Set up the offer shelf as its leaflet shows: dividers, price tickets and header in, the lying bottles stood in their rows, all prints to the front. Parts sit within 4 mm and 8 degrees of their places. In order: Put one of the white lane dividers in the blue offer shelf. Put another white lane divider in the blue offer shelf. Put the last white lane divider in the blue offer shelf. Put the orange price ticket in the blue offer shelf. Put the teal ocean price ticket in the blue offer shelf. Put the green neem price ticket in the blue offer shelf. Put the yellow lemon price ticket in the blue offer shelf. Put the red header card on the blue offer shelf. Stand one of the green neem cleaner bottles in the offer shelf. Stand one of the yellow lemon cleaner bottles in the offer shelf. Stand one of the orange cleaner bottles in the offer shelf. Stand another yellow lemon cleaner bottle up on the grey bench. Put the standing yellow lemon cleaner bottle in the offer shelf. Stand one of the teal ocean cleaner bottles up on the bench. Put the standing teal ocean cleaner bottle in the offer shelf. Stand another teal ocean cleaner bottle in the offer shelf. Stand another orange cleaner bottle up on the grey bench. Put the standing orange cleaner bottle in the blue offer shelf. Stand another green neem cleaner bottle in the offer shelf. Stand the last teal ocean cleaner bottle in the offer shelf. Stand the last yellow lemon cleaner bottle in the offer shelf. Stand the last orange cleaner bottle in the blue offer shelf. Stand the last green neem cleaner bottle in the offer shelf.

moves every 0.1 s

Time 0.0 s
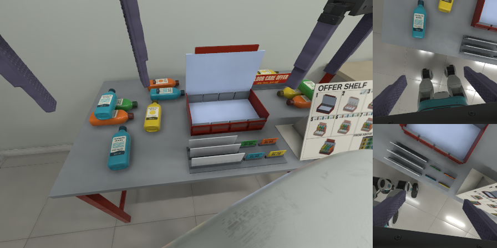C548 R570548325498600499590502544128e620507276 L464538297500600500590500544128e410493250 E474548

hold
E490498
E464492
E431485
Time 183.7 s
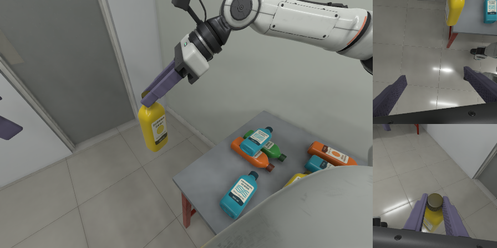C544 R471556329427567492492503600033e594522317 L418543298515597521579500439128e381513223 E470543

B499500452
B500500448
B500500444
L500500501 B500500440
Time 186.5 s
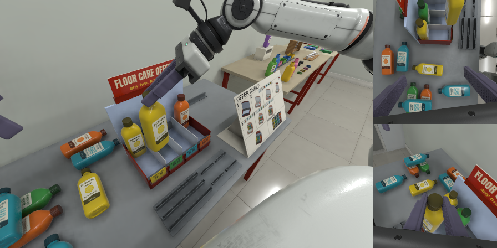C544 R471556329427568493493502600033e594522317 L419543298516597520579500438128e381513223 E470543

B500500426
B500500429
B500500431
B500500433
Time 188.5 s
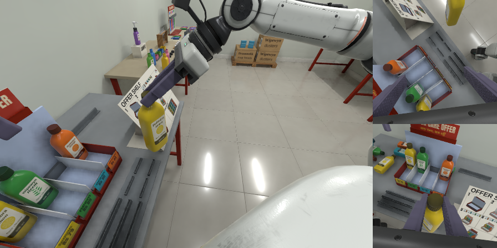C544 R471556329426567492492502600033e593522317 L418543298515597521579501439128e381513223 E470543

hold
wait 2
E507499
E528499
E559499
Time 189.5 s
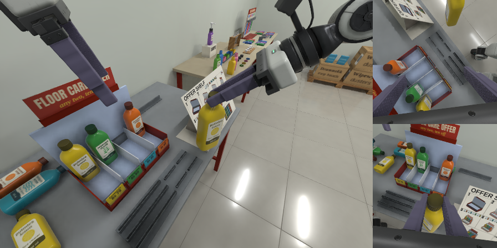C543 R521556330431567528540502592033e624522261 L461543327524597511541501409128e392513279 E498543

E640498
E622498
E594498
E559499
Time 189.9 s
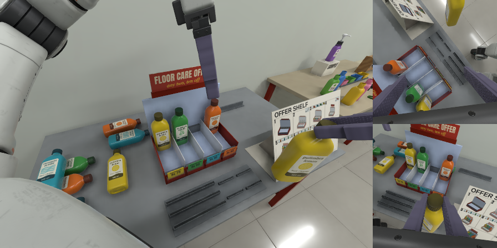C543 R571556302457567560582502557033e623522189 L518544331526597497487501401128e435514326 E530542

hold
hold
hold
hold
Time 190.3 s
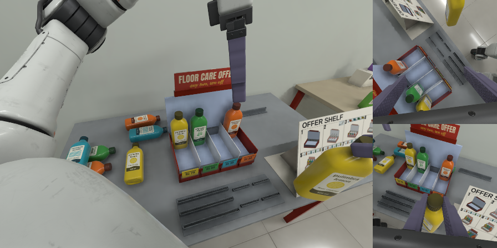C543 R579556294463567564588502548033e618522177 L529544329526597495477501403128e445514332 E536542

hold
hold
L495502500500498500472
L489506499500496501500
L479511499499492502500
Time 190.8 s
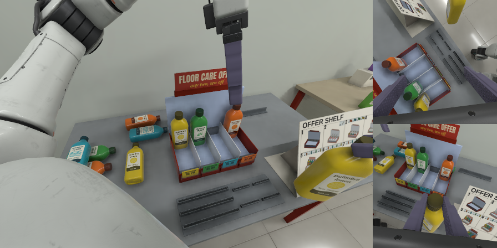C543 R579556294463567564588502548033e618522177 L526545329525597496481501402125e443514333 E536542

L470515499498488502500
L462519498498485503500
L457521498498483503500
L456521497497483503500
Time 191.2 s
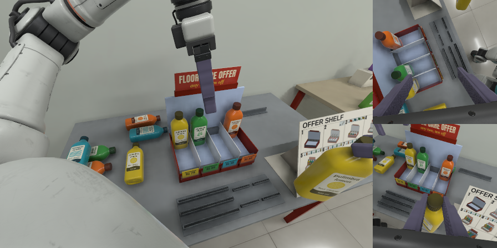C543 R579556294463567564588503548033e618522177 L509554328523597499505498400100e428519332 E536542

L455522496497483504500
L455522497498483504500
L455522497498482504500e461512485
L455522497497482504500
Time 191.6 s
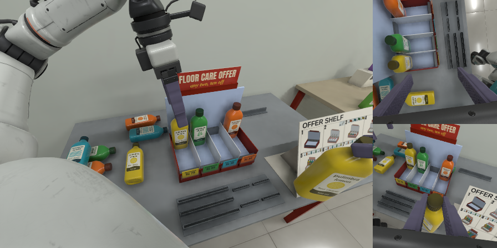C543 R579556294463567564588502548033e618523177 L490564327518598501532495405100e410526327 E536542

L456521496497483504500
L455522496497483504500
L455523497498483504500
L455523497498483504500
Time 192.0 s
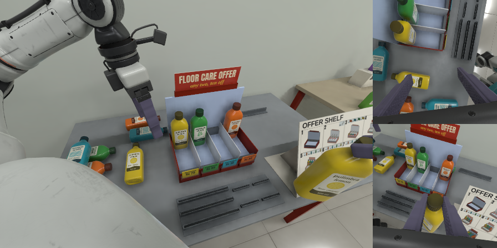C543 R579556294463567564588503548033e618523177 L470574325512599502555494417100e394534317 E536542

L455522497498482504500
L455522497497482504500
L455522498497483504500
L456522499497483504500e478517464
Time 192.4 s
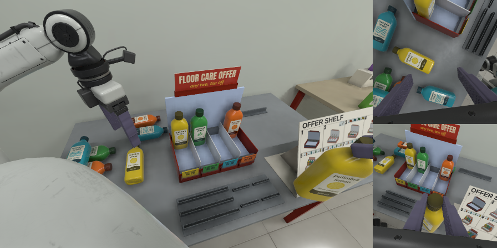C543 R579556294463567564588502548033e618522177 L451584325507600500576495435100e380541301 E536542

L456522501497483504500
L456522504496483504500
L457522506495483504500
L458522509494483503500e491497475
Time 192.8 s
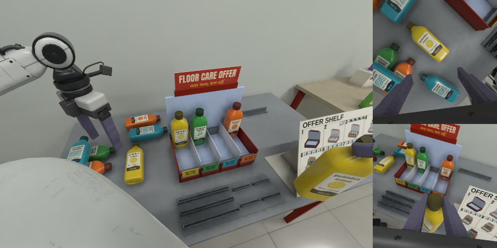C543 R579556294463567564588502548033e618522177 L432593327503600494590495457100e373545286 E536542

L458522512493484503500
L459521515492484503500
L460521517492484503500
L461520518492485502500
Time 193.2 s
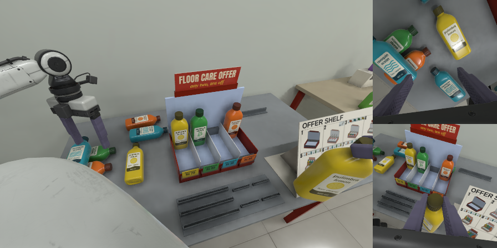C543 R579557294463567564588503548033e618523176 L414603333502598482598494481100e371543282 E536542

L462519519491485502500e504499512
L462520520491485502500
L463520521491485502500
L463520521491485502500
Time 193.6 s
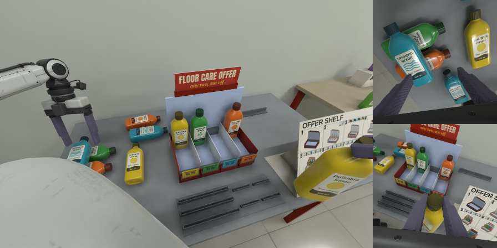C543 R579557294463567564588502548033e618523177 L397612342507595468600495505100e374542288 E536542

L464519521492486503500
L467517519493487503500
L471515516494489502500
L480510512495492501500
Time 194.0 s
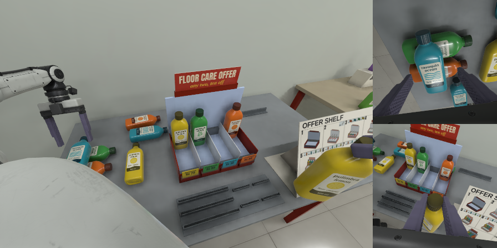C543 R579557294463567564588502548033e618523177 L383619349511590459597499524100e381541302 E536542

L489506508497495501500
L496503505
hold
hold
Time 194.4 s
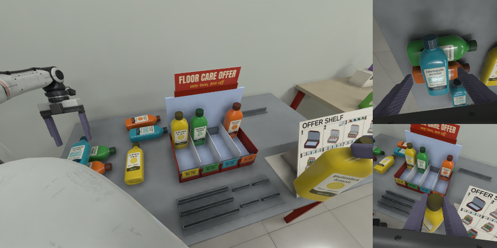C543 R579557294463567564588502548033e618523177 L381620350512590457596500527100e384542307 E536542

hold
hold
hold
L501500501
hold
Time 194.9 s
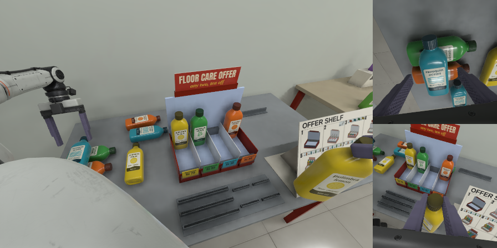C543 R579557294463567564588502548033e618523177 L381620351512590458596500527100e384542307 E536542

hold
hold
L500502499500500500496
L501506498
L501511497
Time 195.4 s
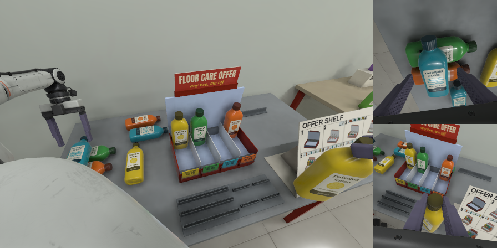C543 R579557294463567564588502548033e618523177 L382622350512590458596500527096e384542307 E536542

L500516496
L500520496
L501522495
L501520494
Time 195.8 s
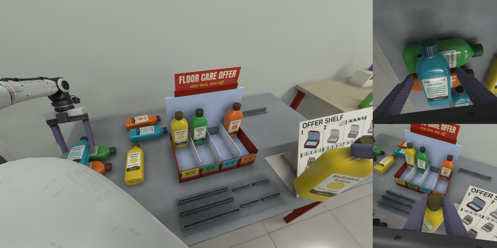C543 R579557294463567564588502548033e618523177 L382631348512590457596500527096e385542307 E536542

L501516493
L501511495
L500507496
L500504498
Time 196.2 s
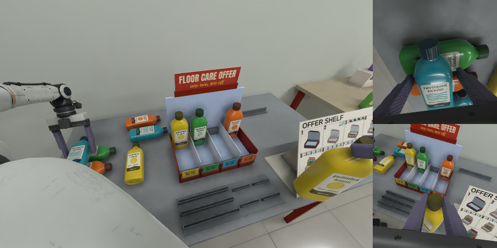C543 R579557294463567564588502548033e618523177 L382635346512590457596500527096e385543307 E536542

hold
hold
L500499500500500500460
L500499500500500500460
L500500500500500500460
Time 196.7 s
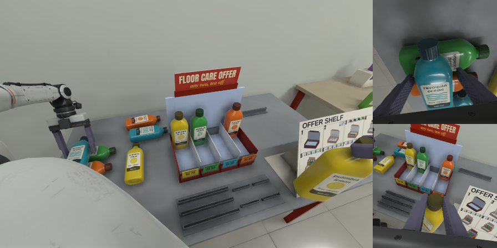C543 R579557294463567564588502548033e618523177 L382635346512590458596500527096e384543307 E536542

hold
hold
L500500500500500500460
L500500500500501500490
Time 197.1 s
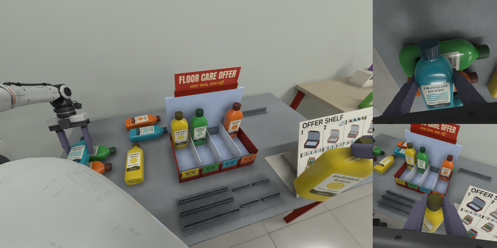C543 R579557294463567564588502548033e618523177 L382635346511590458596500527070e384543307 E536542

L500500500500500500490
L500500500500500500490
hold
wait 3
L499496500
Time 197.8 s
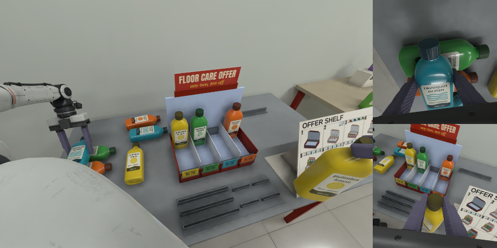C543 R579557294463567564588502548033e618523177 L382635346511590458596500526070e385543307 E536542

L498490500
L499480499501501500500
L500472499502502500500
L499469502506505501500e486500478
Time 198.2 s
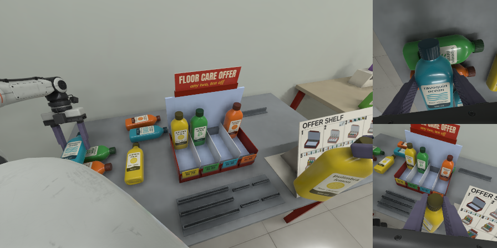C543 R579556294463567564588502548033e618522177 L382626346509592461597501524070e381541302 E536542

L499472507510507502500
L500479510513509502500
L501485513514509501500
L500488513513509501500
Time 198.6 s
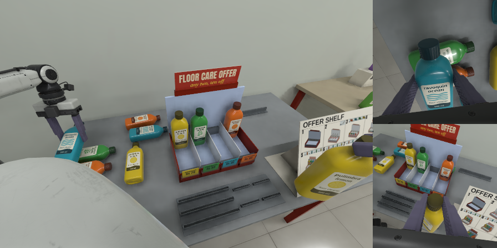C543 R579556294463567564588502548033e618522177 L382618351502598480599500511070e375540291 E536542

L500488513513509500500
Re500499499 L500489512513510500500e492505480
L500489511513510500500
L501490510513509499500
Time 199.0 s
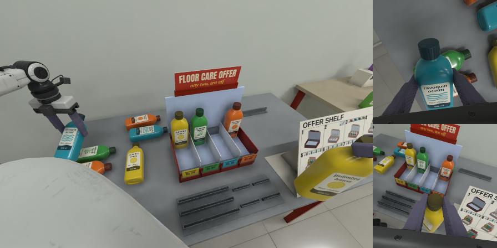C543 R579556294463567564588502548033e618522177 L382614357500600501600500496070e372542282 E536542

L501490510514509498500
L501490510514509498500
L501490509513509498500
L501490509513509497500
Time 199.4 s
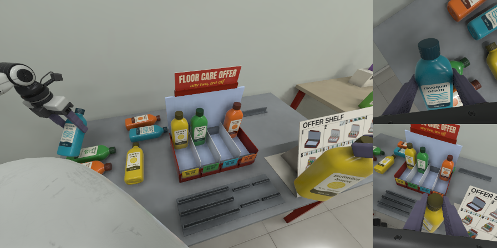C543 R579556294463567564588502548033e618522176 L382610361504597522598500482070e369544272 E536542

L501490510514510497500
L501490509514510497500
L501490509513509496500
L501491509513509495500
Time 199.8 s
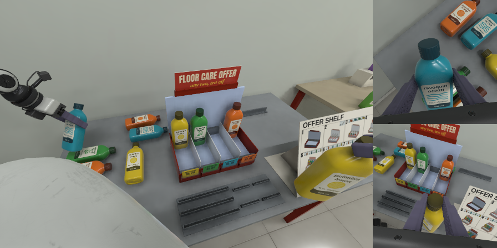C543 R579556294463567564588502548033e618522177 L383607366514590541595500467070e369548264 E536542

L501493510513509495500
L501496510513509495500e503521488
L501498511513509494500
L501499512513509493500
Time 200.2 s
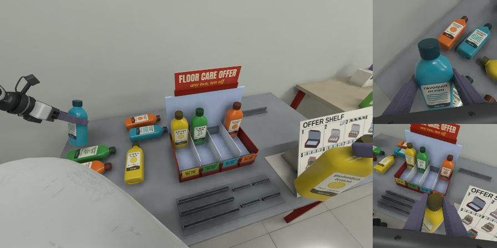C543 R579556294463567564588503548033e618522176 L383606371529578555589499454070e370556259 E536542

L502500512513509493500
L502501512512509493500
L501501513512510493500
L501501514511510492500
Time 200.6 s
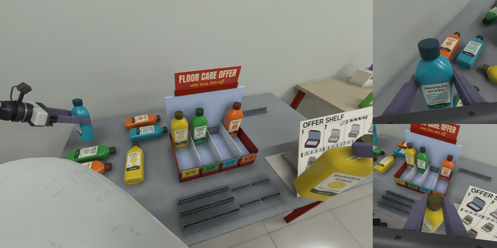C543 R579556294463567564588502548033e618522177 L384607376546563563581499441070e373567261 E536542

L501503516511509492500
L502505519511509492500
L502508521511508492500
L501517514507505495500
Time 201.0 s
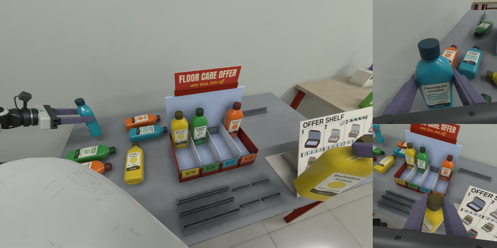C543 R579556294463567564588502548033e618522176 L385611385562545564573499431070e378574274 E536542

L500526505503502498500
L500525500
L500520499
L500513499500500500500
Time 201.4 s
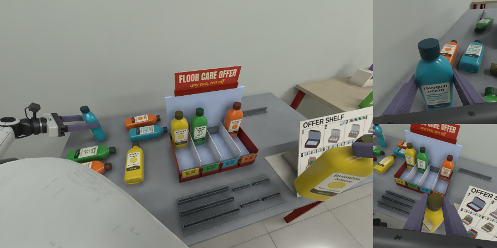C543 R579556294463567564588502548033e618522176 L385621385563544564572499430070e381578279 E536542

L499507499
L499502499
hold
hold
L500502499500501500522
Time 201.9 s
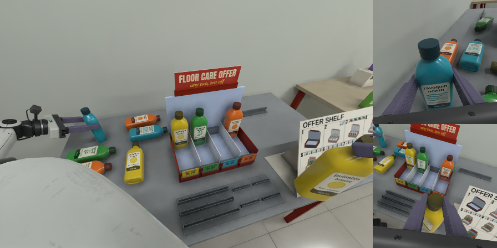C543 R579556294463567564588502548033e618522177 L385622385563544564572500430070e382579280 E536542

hold
L500502500500500500500
hold
hold
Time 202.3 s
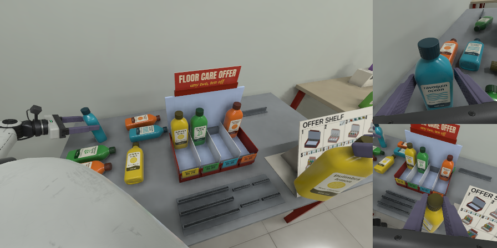C543 R579556294463567564588502548033e618522177 L385623385563544564571500430092e382579280 E536542

hold
L500499499
L499496499499500502500
L499491499496500504500
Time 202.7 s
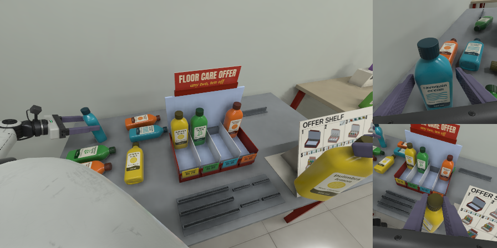C543 R579556294463567564588502548033e618522177 L385622385563545564571500430092e382579280 E536542

L499482499493501508500
L498476498490501511500
L499478498488501513500
L499484499487501513500
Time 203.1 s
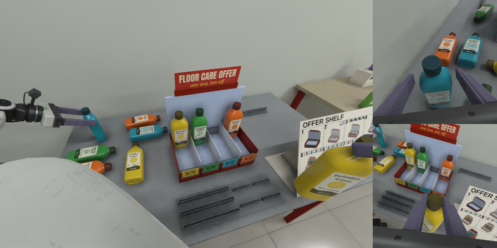C543 R579556294463567564588502548033e618522177 L384614384555562556571501429092e376568278 E536542

L499489499487500512500
L500492499488500512500
L500492499488500512500
L499491499488500512478
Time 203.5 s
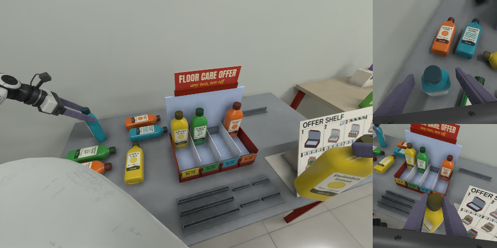C543 R579556294463567564588502548033e618522177 L384610384541581542571501429092e374557283 E536542

L499492499489500511500
L499493499490500510460
L499495499493500507460
L499497499496500504461
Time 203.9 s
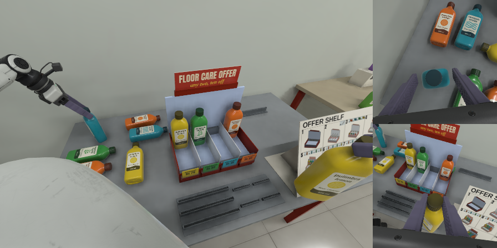C543 R579556294463567564588503548033e618522177 L384607384529591530571501429067e375550290 E536542

L499499499498500502500
hold
hold
hold
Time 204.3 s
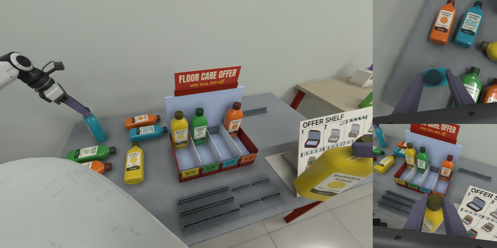C543 R579556294463567564588502548033e618522177 L383606383527592528571501429050e375549290 E536542

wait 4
L499500500
hold
hold
hold
L500499500500500500495
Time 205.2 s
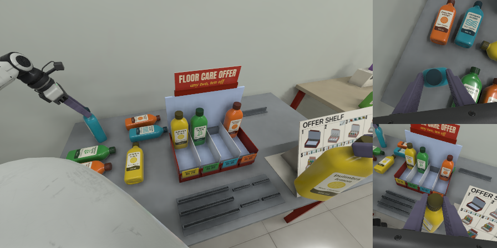C543 R579556294463567564588502548033e618522177 L383606384527592528571501429050e375549290 E536542

L500498501500500500460
L500498501500500500460
L500499500500500500460
hold
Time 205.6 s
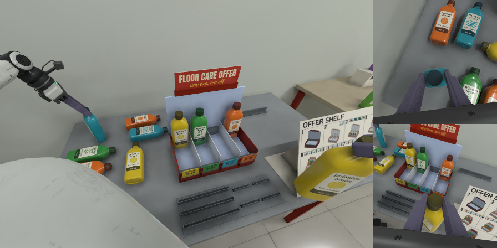C543 R579556294463567564588502548033e618522177 L383606384527592528571501429033e375549291 E536542

L499500499500500500467
hold
hold
hold
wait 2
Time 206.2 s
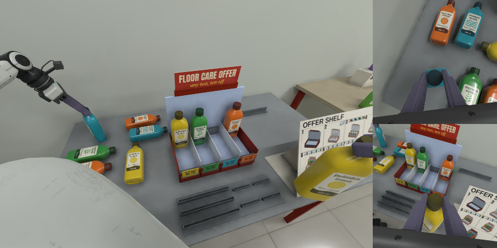C543 R579556294463567564588502548033e618522177 L383606384528592528571501429032e375549291 E536542

L500495500
L500488500
L501475501
L503464499501499500500
